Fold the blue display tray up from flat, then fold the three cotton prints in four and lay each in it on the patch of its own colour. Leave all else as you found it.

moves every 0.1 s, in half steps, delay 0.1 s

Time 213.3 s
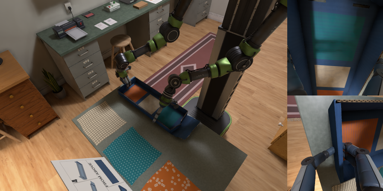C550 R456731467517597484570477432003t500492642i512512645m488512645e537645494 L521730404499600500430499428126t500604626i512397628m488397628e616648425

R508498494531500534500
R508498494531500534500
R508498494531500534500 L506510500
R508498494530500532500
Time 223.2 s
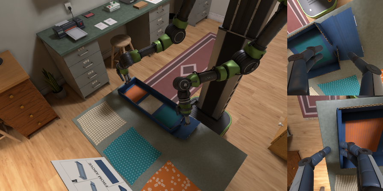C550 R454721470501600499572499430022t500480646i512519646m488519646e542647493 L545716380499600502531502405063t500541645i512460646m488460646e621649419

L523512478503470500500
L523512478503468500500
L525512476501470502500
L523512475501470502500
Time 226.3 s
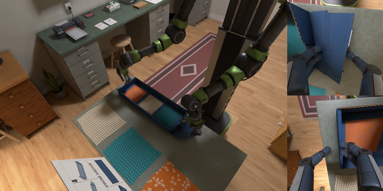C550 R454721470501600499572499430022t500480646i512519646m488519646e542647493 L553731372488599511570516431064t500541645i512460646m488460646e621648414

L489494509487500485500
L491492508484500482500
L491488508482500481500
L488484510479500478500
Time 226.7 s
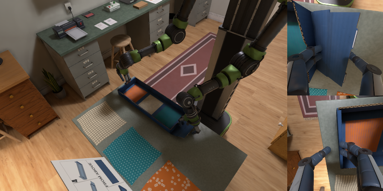C550 R454721470501600499572499430022t500480646i512519646m488519646e542647493 L552730373497600503571504430064t500541645i512460646m488460646e616647414

L486480512479500478500
L483478511478500477500
L483476514480500480500
L482476516483500483500
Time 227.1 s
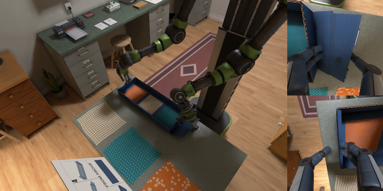C550 R454721470501600499572499430022t500480646i512519646m488519646e542647493 L550727375508599491571488430064t500541645i512460646m488460646e610644416

Rm500510504 L481474518
L477472519
L477470522504500502500
L474468525511500509500
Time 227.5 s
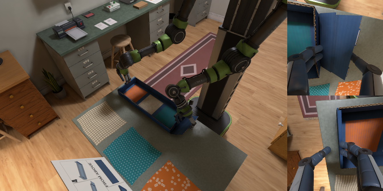C550 R454721470501600499572499430022t500480646i512519646m488519647e542647493 L547722378512598487570482431064t500541645i512460646m488460646e606643417

L472468526516500515500
L474470525517500517500
L480480517
Lt500499500
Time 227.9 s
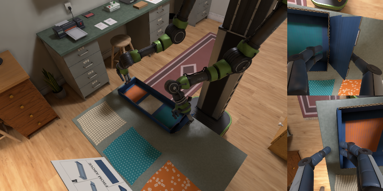C550 R454721470500600499572499430022t500480646i512519646m488519647e542647493 L543718382504600495571493430064t500542645i512460646m488460646e609644418

L493496504
hold
hold
hold
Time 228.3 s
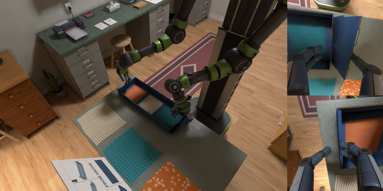C550 R454721470500600499572499430022t500480646i512519646m488519647e542647493 L542717382504600496571495430064t500541645i512460646m488460646e609644418

L486494512505500506500
L477486522512498511500
L471482530514498514500
L469484532514498514500
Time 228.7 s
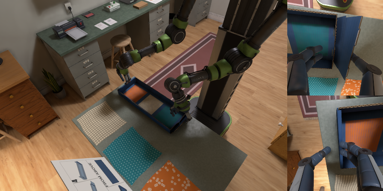C550 R454721470500600499572499430022t500480646i512519646m488519647e542647493 L540715385499600500572501430064t500541645i512460646m488460646e609645418

L468488530514500514500
Ri500507504 L471488527514500514500t500499500
L474488522513500512500
Rm500511503 L480488517512500511500
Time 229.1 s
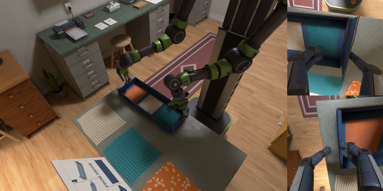C550 R454721470501600499572499430022t500480646i512519647m488519647e542647493 L535713390491599509571513431064t500542645i512460646m488460646e610645418

Ri500507503m500511503 L480490517509500511500t500498500
L479496518508500509500
Ri500508503 L477502522506500508500
L475508524505500506500t500496500
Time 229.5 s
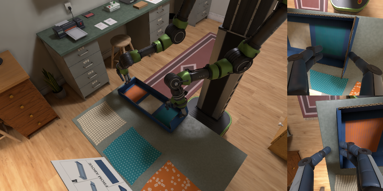C550 R454721469501600500572499430021t500480646i512519647m488518647e542647493 L532712392486598513571519432067t500544646i512460646m488460646e610645418

L475512524505500506500
Rm500512503 L476518521507500505500t500493500
L479522518507500505500t500492500
L482526516t500491500
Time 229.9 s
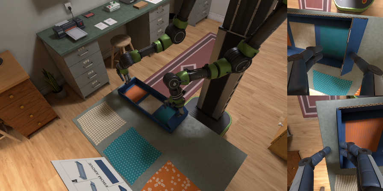C550 R454721469501600500572499430022t500480646i512519647m488519647e542647493 L529714395484598515570522432068t500545646i512460646m488460646e608644418

L483530514t500490500
Ri500508503 L486534512503500503500
L489536509
L494534505
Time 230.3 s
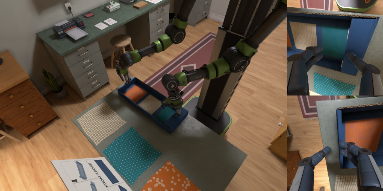C550 R454721470501600499572499430022t500480646i512520647m488520647e542647493 L527719397483597517570524433059t500536646i512460646m488460646e606643418

L497532503t500499500
L500528500t500501500
Lt500503500
Ri500507503 Lt500504500
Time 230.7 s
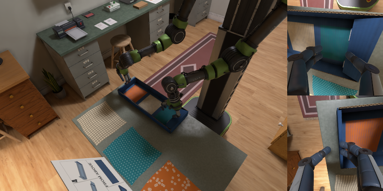C550 R454721470501600499572499430023t500480646i512520647m488520647e542647493 L527723398482597517570524433058t500535645i512460646m488460646e606643418

Lt500505500
Lt500506500
Rm500510503 Lt500507500
hold
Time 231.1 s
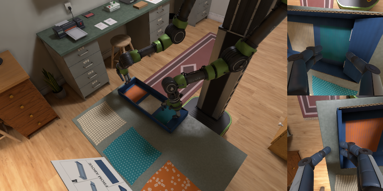C550 R454721470501600499572499430023t500480646i512520647m488520647e542647493 L527723398482597517570525433059t500537645i512460646m488460646e605643418

Ri500506503 L499496498499500498500t500492500i500508500m500508500
L497480500497500497500t500489500i500512500m500512500
L497464500i500512500m500512500
L500454497t500496500i500505500m500505500
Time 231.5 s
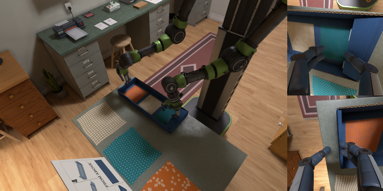C550 R454721470501600499572499430022t500480646i512519646m488519646e542647493 L527720398483597516570523432041t500527645i512470646m488470647e605643418

L511454488t500499501i500505500m500505500
L522460479501500502500t500497500i500502500m500502500
L535472467503500503500t500488497i500509498m500509498
Rm500510504 L546488458507500505500t500497500i500502500m500503500
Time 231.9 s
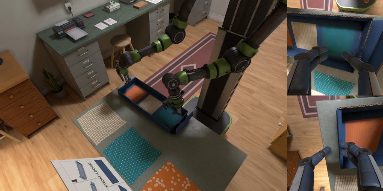C550 R454721470501600499572499430022t500480646i512519646m488519646e542647493 L530714395483597516570524432031t500523645i512475646m488475646e610645418

Ri500506503 L549500453508500506500t500503501m500500501
L546510453509500508500m500498501
Rm500510504 L543514458508500509500
L536518465508500509500
